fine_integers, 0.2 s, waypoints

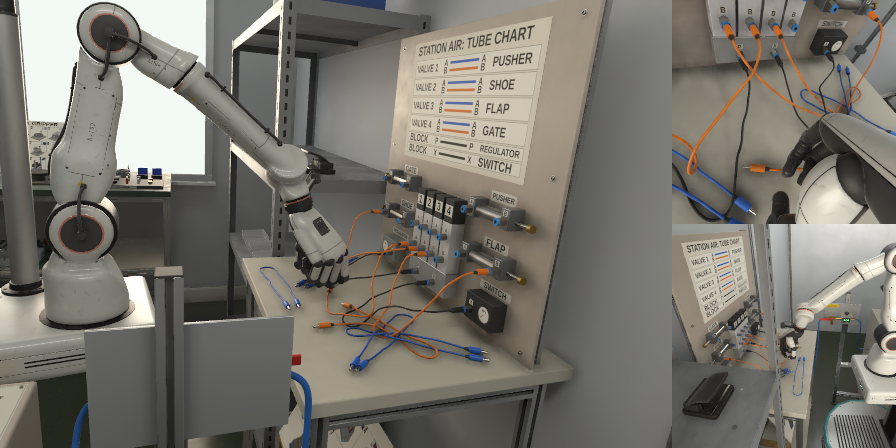R 550 -32 899, 1 36 -93, 52 -80 -30, 10, tips 25 44 155, 25 89 157, 9 62 106, -14 57 94, -31 55 84. Base. Camera 73 -988 1311, 46 85 -24, 88 -46 8
55032,-3216,89894,-26794,-7554,-1538,1048,2460,4409,15496,2510,8950,15701,929,6226,10560,-1369,5667,9370,-3057,5525,8429,0,0,0

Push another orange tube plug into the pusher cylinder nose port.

55187,-3825,89957,-27323,-8207,-2069,1112,2466,4417,15495,2513,8914,15687,924,6188,10521,-1374,5665,9363,-3040,5612,8400,2,29,0
